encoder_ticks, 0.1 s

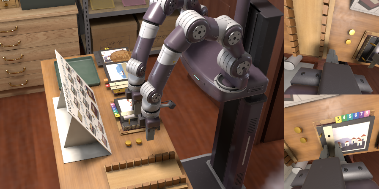R joints -34 38 26 85 1 32 37, 409 52 940, -2 0 -100, -5 -100 0, 23. L joints 9 24 32 99 0 26 -13, 419 247 967, -1 -1 -100, -6 -100 1, 0. Torso joints 791. Base. Camera 842 1343 2129, -26 -73 -63, -95 32 2
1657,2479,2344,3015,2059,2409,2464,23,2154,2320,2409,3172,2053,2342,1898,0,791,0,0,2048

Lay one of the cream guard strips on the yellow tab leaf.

1643,2492,2337,2999,2059,2420,2477,15,2154,2321,2409,3172,2054,2342,1898,3,791,0,0,2048
